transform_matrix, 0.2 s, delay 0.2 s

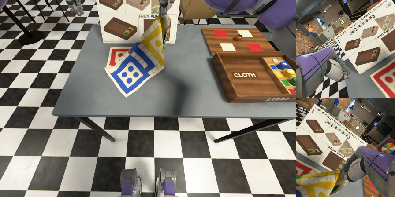R 676 -57 212, 15 0 -99, 99 -3 15, 0, tips 15 37 125, 23 49 125, 8 49 125, -10 41 57. L 687 267 213, 15 -1 -99, -99 3 -15, 0, tips 15 -42 124, 22 -51 126, 4 -49 125, -12 -51 122. Base. Head 0 60. Camera 176 0 428, 50 0 -87, 0 -100 0
right matrix: 0.034 0.988 0.152 0.676 0.999 -0.034 -0.004 -0.057 0.001 0.152 -0.988 0.212; gripper: 0.000; thumb: 0.015 0.037 0.125; index: 0.023 0.049 0.125; middle: 0.008 0.049 0.125; ring: -0.010 0.041 0.057
left matrix: -0.034 -0.988 0.151 0.687 -0.999 0.034 -0.006 0.267 0.001 -0.151 -0.989 0.213; gripper: 0.000; thumb: 0.015 -0.042 0.124; index: 0.022 -0.051 0.126; middle: 0.004 -0.049 0.125; ring: -0.012 -0.051 0.122
base: 0.000 0.000 0.000
head: 0.002 1.048

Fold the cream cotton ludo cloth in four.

right matrix: 0.033 0.984 0.174 0.686 0.999 -0.033 -0.005 -0.061 0.001 0.174 -0.985 0.223; thumb: 0.017 0.060 0.115; index: 0.020 0.037 0.120; middle: 0.005 0.039 0.119; ring: -0.010 0.044 0.056
left matrix: -0.033 -0.985 0.171 0.696 -0.999 0.032 -0.005 0.263 0.000 -0.172 -0.985 0.223; thumb: 0.016 -0.045 0.123; index: 0.021 -0.048 0.125
